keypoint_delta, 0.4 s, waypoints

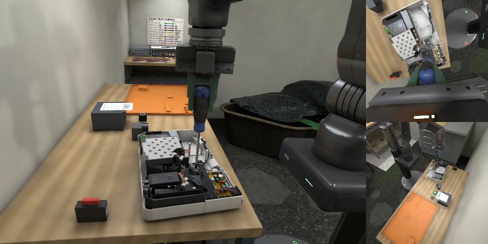R 47 159 448, 1 100 1, 100 -1 -6, 32. Camera 379, 2 41 91, 100 -5 0

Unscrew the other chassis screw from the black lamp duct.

R502499513510500500491500502
